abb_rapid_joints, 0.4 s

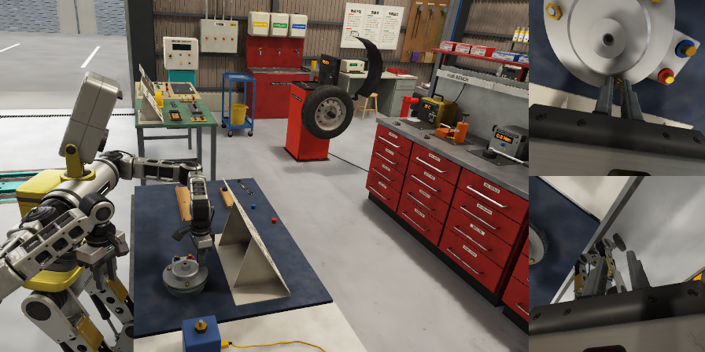R joints 106 87 -73 131 -66 114 -110, 263 -333 231, 0 0 -100, -35 -94 0, 29. L joints 84 10 -87 86 84 -92 -78, 438 -17 71, 0 0 -100, -46 89 0, 12. Torso joints 398. Base. Camera 657 -1073 886, -2 91 -41, 100 5 6
T_ROB_R: MoveAbsJ [106.4,87.2,-73.1,131.5,-65.9,113.8,-110.3], vmax, fine, tool0;
T_ROB_R: g_MoveTo 29.5;
T_ROB_L: MoveAbsJ [84.2,10.2,-86.8,85.6,84.2,-92.0,-77.7], vmax, fine, tool0;
T_ROB_L: g_MoveTo 12.4;
Set_torso [397.7];
Set_base [0.0,0.0,0.0];

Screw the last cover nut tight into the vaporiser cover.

T_ROB_L: MoveAbsJ [84.3,10.4,-86.8,85.9,84.2,-91.9,-86.7], vmax, fine, tool0;
T_ROB_L: g_MoveTo 27.4;
Set_base [-0.1,0.0,0.0];
